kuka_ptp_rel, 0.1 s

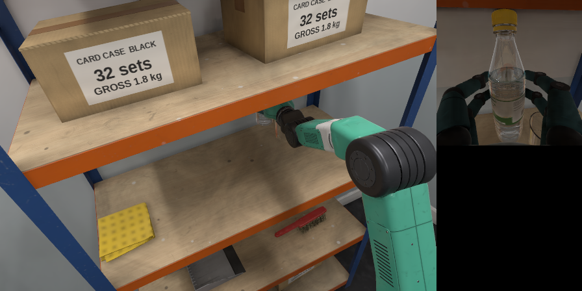R joints 54 24 98 -3 -31 93, 489 -575 227, 61 -79 -1, -79 -61 0, 51, tips 18 -36 146, 18 31 146, -18 31 146, -18 -36 146. Torso joints 675. Camera 272 243 691, 36 -69 -62, -92 -37 -12

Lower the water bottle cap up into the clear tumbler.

PTP_REL {A1 1.02, A2 0.82, A3 -1.49, A4 0.18, A5 0.71, A6 -0.14}
GRIP(35.7)
